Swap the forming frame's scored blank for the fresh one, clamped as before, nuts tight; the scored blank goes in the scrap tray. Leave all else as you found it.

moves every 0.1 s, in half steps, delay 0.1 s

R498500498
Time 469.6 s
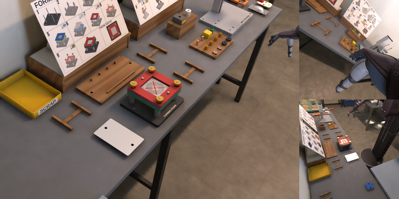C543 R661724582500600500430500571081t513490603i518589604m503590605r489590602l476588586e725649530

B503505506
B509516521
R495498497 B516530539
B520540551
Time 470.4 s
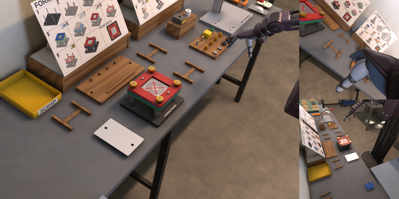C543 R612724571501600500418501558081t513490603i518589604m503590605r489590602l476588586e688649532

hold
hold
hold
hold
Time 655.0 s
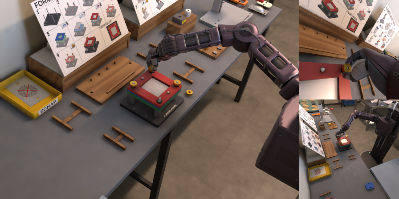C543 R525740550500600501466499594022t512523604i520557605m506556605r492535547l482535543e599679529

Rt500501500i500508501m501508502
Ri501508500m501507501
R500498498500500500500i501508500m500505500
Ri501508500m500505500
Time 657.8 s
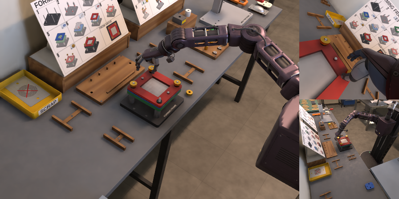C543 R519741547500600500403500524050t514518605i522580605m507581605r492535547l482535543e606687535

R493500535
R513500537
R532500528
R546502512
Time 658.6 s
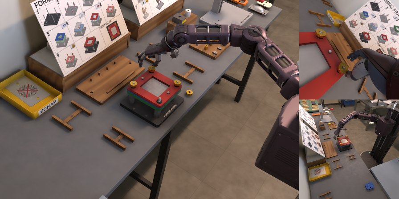C543 R525741552500600501402499522043t507525604i522580605m507581605r492535547l482535543e613686538

R470500472
R460500489e461502479
R463500509
R473500526
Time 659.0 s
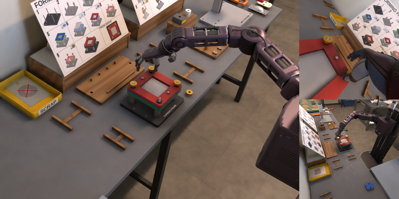C543 R519741547500600500402500522052t514516605i522580605m507581605r492535547l482535543e606687535

R493500535
R513500539
R532502530
R546502514
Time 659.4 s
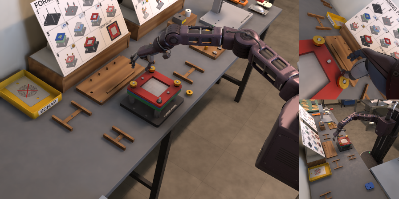C543 R517741552499600500402499522038t518530603i522580605m507581605r492535547l482535543e606689535

R547504491
R536504471
R516504457
R490500455
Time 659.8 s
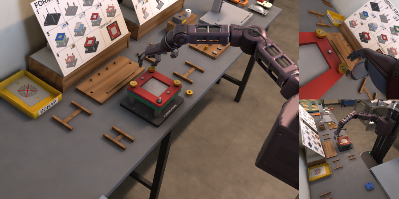C543 R524741553500600501403499522039t507529603i522580605m507581605r492535547l482535543e612687538

R471500468e474494485
R458500488
R459500512
R470500530
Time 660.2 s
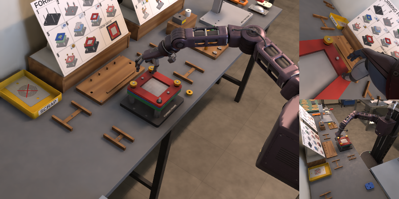C543 R519741546500600501402500522048t513520605i522580605m507581605r492535547l482535543e608686536

R491500540
R518500540
R536500529
R550502511
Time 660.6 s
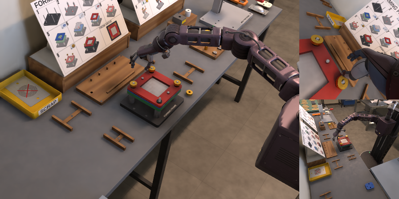C543 R516741552500600500402500522040t516528604i522580605m507581605r492535547l482535543e604690534

R550502485
R537502463e537476517
R512498454e513478504
R486498458
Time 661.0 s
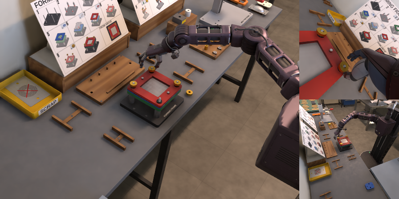C543 R525742551500600501402499522045t511523604i522580605m507581605r492535547l482535543e613686538

R468500472
R456500490
R459498512
R470498530
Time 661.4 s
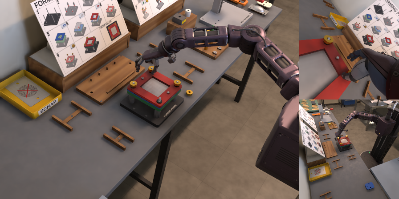C543 R518741547500600500402500522047t514521605i522580605m507581605r492535547l482535543e606687535

R491500540
R516500540
R536500529
R552502513
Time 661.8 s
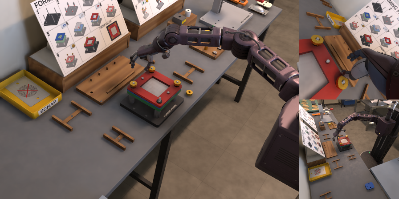C543 R516741552500600500402500522040t517528603i522580605m507581605r492535547l482535543e604690534

R551502487
R538502465
R519498461
R505498477e504486501
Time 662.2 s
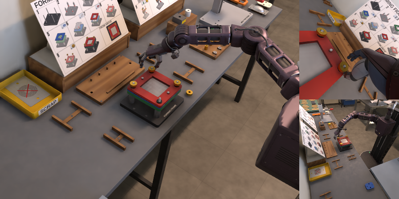C543 R525742551500600501402499522045t511523604i522580605m507581605r492535547l482535543e614687539

R501500492i499500500m499500500e502494500
Ri497501500m498500500e500498500
hold
R502492498t501491500i499494500m499493501r500499509l500498507
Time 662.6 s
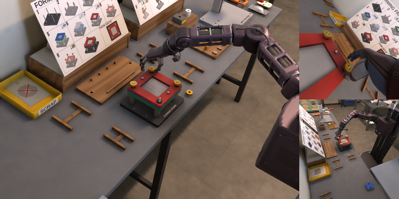C543 R525742549500600500402500522045t512523604i521580605m507581605r492535547l482535543e614686539

R508470497i500488500m499487501
R520446495i500488500m500488500l500499506
R555452492t500498500i500498500m500496500r500500502
R590476492t500505499i500501500r500500499l500501500
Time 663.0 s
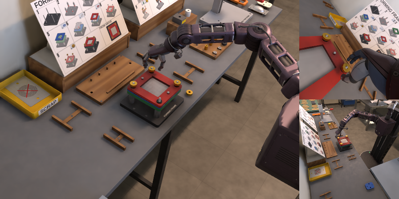C543 R527737549500600500402500522043t513515604i520570605m505570605r492534555l482533549e616683539

R612494491t500499500i500495500m500496500r500499500l501500500e609486527
R614500490t500503500i500496500m500496500r500500499l500500499
R613506488t501510498i499493499m500493498r500500498l500500498
R610514489t500501500i500499500m500499500r500501500l500500501
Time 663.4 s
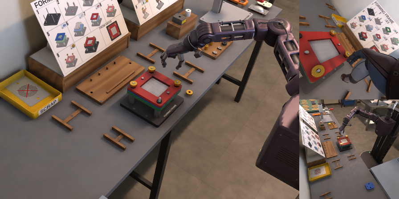C543 R546734548499600501402499522038t513516604i520567605m505566605r492534555l482533550e636680544

R594540491t500495500i500499500r500500501l500500501
R574568492t499492501m500501501
R542594494
R518602496e498528502
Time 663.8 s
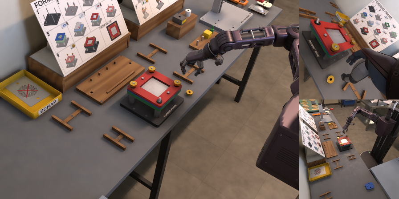C543 R567743546499600501402499522037t513515604i520565605m505565605r492534555l482533550e655688545

R506592497e488526504
R502568498e484520502
R502538498e490516501
R500514498
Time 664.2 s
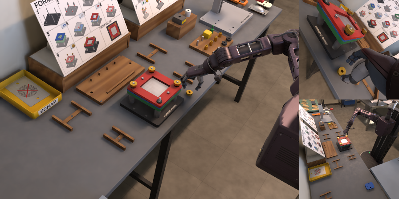C543 R568760546500600500402500522038t513514604i520565605m505565605r492534555l482533550e653692546

hold
hold
R500516498
R500532500500500498500
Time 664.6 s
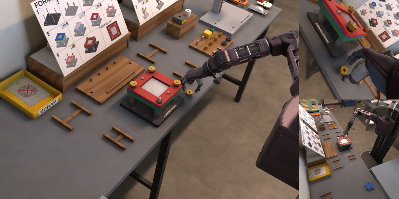C543 R568761546500600500402500522038t513514604i520565605m505565605r492534555l482533550e653692546

R500528500
hold
hold
hold
hold
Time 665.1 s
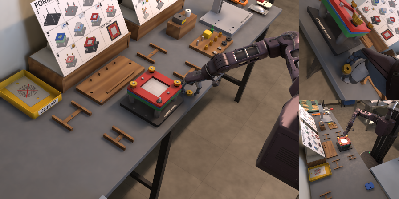C543 R568765546501600500402501522038t513514604i520565605m505565605r492534555l482533550e651694546

R500500498t500506500i500494500m500494500
Rt500512500i500488500m500488500
Ri500488500m500489500
Rt500505499i500498499m500498499
Rt501510497i499498499m500497498r500500498l500500498
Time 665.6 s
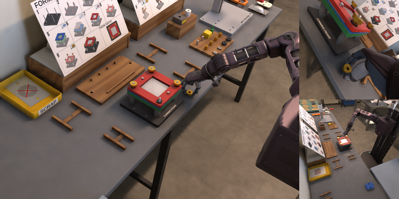C543 R568765546501600500402500522023t512521605i520556606m505556606r492534555l482533550e651694546

Rt502517495i499495498m499494497l501500498
R500494498i499493498m499493497r500500497
R500466498t501516496i499490498m500491497l501500498
R498434498m500491497r500500498
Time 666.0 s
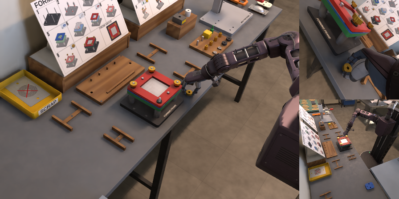C543 R568765546501600500402501522021t513524604i520558605m505557605r492534553l483533548e652693546

R499406496t501516495r500500498l500500498
R497394496r500500498l500500498e520462495
R490392485e505458495
R476400471500494500500i499491497r500500498l500500498e485458496
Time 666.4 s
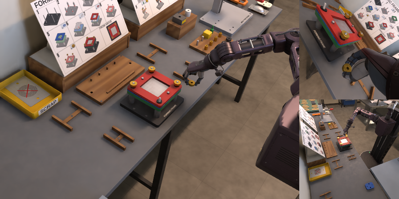C543 R567746546500600500402500522021t513523604i520557606m505556605r492534550l482533546e655686545

R454428448500470500500
R438460430500446500500
R428484419498438500500r500501499l500501499
R425494413498442500500
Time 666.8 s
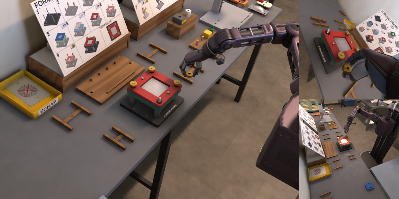C543 R558734535500600500400500498021t513523604i520557605m505556605r492534549l482533544e644681545

R423498412500444500500
R425500413500444500500e403500483
R427500413500444500500r499501499l500501499
R430500417500448502500
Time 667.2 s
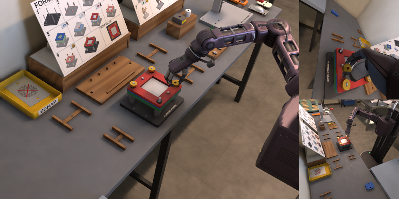C543 R543733518501600500409501459021t512523604i520557605m505556605r492534548l482534543e624681542

R445506435500460502500
R464512457500472502500
R483510478500486500500
hold
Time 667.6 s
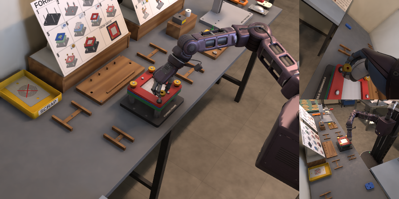C543 R532735507501600500422501437021t513523604i520557605m505556605r491535547l482535543e613685538

hold
hold
R504506499500500502500
R504514499
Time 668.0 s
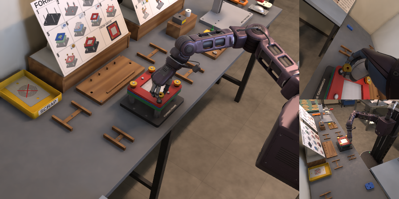C543 R532736507500600500423500437021t512523604i520557605m505556605r491535547l482535543e613685538

R504520499500500502500
R502522498500506502500
R500514498500532500500e510474501
R499506496500562500500e509440495
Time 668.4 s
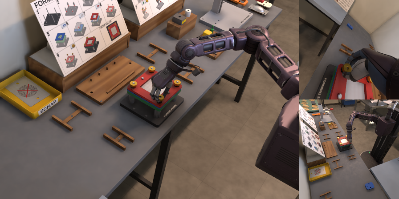C543 R532740507500600500418500443020t512524604i520557605m505556605r491535547l482535543e614686539

R501500496500578500500
R502500498500580500500e493426477
R502502498500580500500
R502502498500588500500
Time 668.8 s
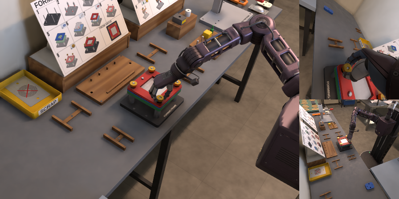C543 R533740507500600500401500486020t512524604i520557605m505556605r491535547l482535543e614674536

R500500498498598500500e464486475
R500500498498606500500
R500500498500606500500
R500500498502578500500e450494462
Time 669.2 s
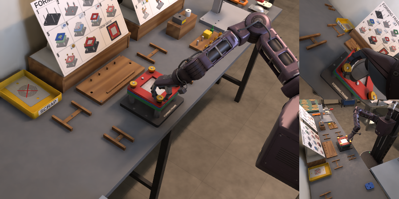C543 R533740507500600499419500559020t512524604i520557605m505556605r491535547l482535543e604670529

R500500498502538500500
R502500500500510500500
R502500500500502500500
hold
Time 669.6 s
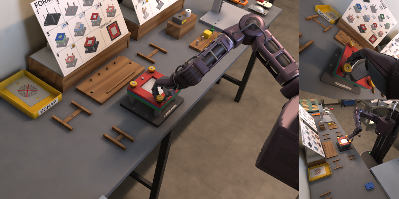C543 R533740507499600500430500572020t512524604i520557605m505556605r491535547l482535543e601669526

hold
Rt501500500i500505500m500504500l501500500
Rt500499500i500508501m501506501
Rt500501500i499508501m501508502
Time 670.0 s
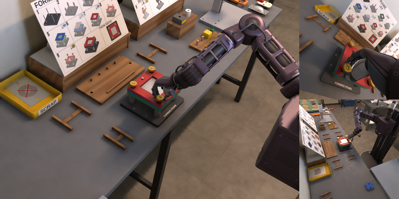C543 R533740507500600500430500572025t513522604i520561605m505559605r491535547l482535543e601669526

Ri500508501m501508502
Ri501508501m500506501
Ri502508500m500505500
Ri502508500m500505500
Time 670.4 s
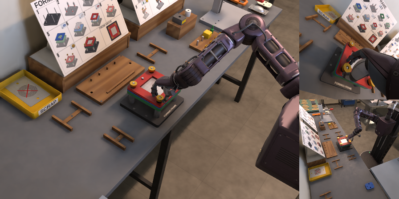C543 R533740507500600500430500572034t512522604i521570607m506567607r491535547l482535543e601669526

Ri501507499m500505499
Rt500501500i501506499m500505499
Ri500505499m500505499
R500500498m500506499
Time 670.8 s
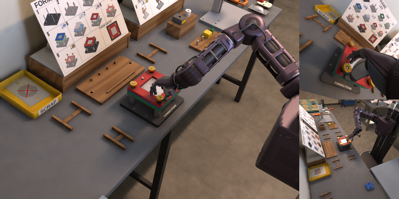C543 R533740507500600500430500572042t512522605i522579605m506574606r491535547l482535543e601669526

Rm500506499
hold
R491500495500492500500
R476502489500478500500
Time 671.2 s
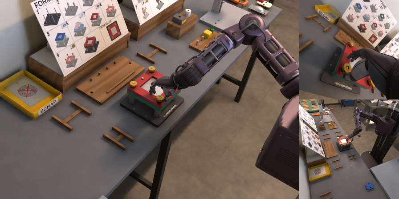C543 R532740507500600500429500571046t512521605i522581605m506580605r491535547l482535543e601669526

R466502491500468500500
R462500501500462500500
R468500517500462502500t500505499
R480500527500462502500e519508518
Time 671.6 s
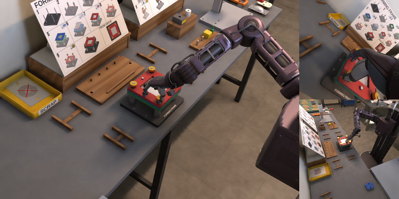C543 R526740506500600500416500554050t515517605i522581605m506580605r491535547l482535543e600671527

R496500529502462502500e527502520
R514500526502464500500
R530500516500468500500
R542502500500474500500
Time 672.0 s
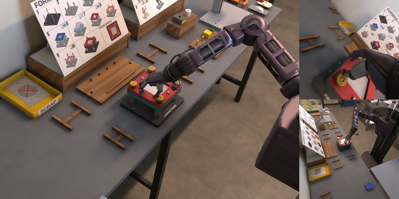C543 R526740511500600500404499529036t515532602i522581605m506580605r491535547l482535543e607672532

R542502482500484500500
R532502467
R508500458
R488500459500498500500
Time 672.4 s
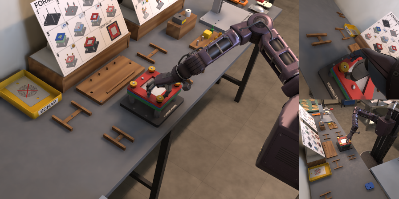C543 R532741507499600500403499523045t509522604i522581605m506580605r491535547l482535543e610672533

R472500472
R462500489
R461500507
R469500526e489502493
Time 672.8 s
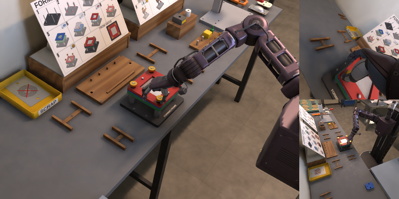C543 R527741504500600500402500522051t514516605i522581605m506580605r491535547l482535543e606673531

R489500536
R511500537
R530500528
R544502512
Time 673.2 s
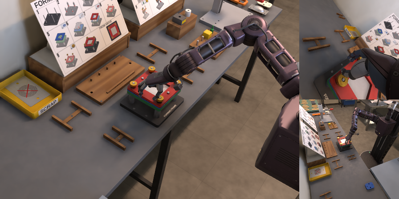C543 R525740509499600500402499522037t519531602i522581605m506580605r491535547l482535543e605673531

R543504490
R534504469
R514504458
R490502457
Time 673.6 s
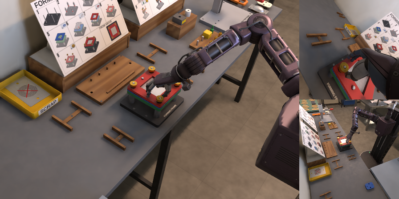C543 R532741508499600500403499522044t507523604i522581605m506580605r491535547l482535543e610672534

R472500470e469496480
R460500489e469498480
R461498509
R472500528
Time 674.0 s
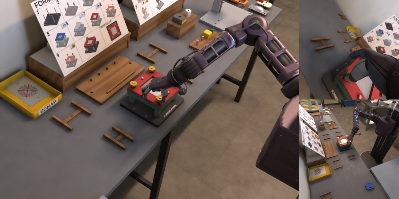C543 R526741504500600500402500522050t515518605i522581605m506580605r491535547l482535543e604672530

R491500536
R511502539
R530502528
R544504512
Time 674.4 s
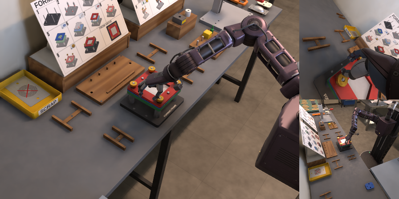C543 R526741510499600500402499522035t517533602i522581605m506580605r491535547l482535543e607673532

R545504490
R536504469
R514502456e491490491
R489500453e473492481
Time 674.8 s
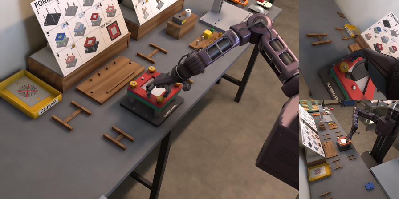C543 R532741507499600500403499522045t508523604i522581605m506580605r491535547l482535543e610672534

R471500468
R458500490
R459500514
R470500530
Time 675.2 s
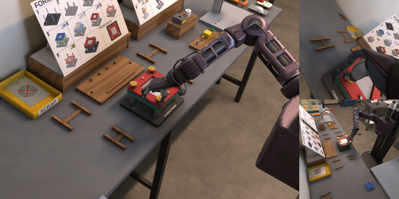C543 R525741504500600500402500522046t515522604i522581605m506580605r491535547l482535543e604673530

R491500540
R514500541
R534502530
R550502509
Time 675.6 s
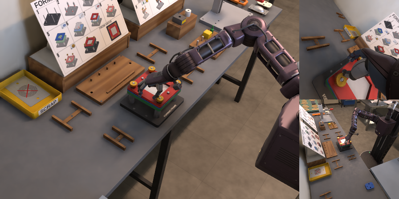C543 R525741511499600500402499522039t515529603i522581605m506580605r491535547l482535543e605674531

R548502485e528490512
R536502465
R512500454
R488500455
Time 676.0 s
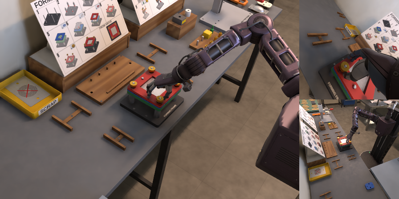C543 R533742507499600500402499522045t511523604i522581605m506580605r491535547l482535543e610672534

R468500470
R456500490
R459498512
R470498530
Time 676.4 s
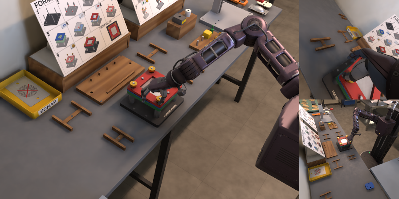C543 R525742504500600500402500522046t515521605i522581605m506580605r491535547l482535543e604673530

R492498542
R514502542e525500517
R537502531e533494520
R550504511e539490521
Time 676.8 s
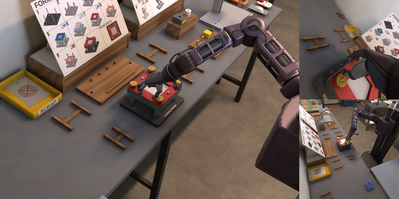C543 R526741511499600500403499522035t516532602i522581605m506580605r491535547l482535543e607673532

R551504487e530496516
R539504464
R521500461
R507498475
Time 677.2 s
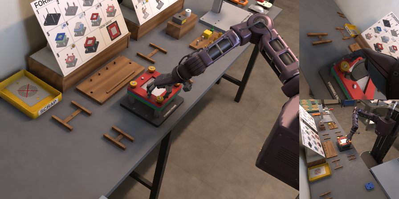C543 R533741507499600500402499522044t511524604i522581605m506580605r491535547l482535543e611673534

hold
hold
hold
hold
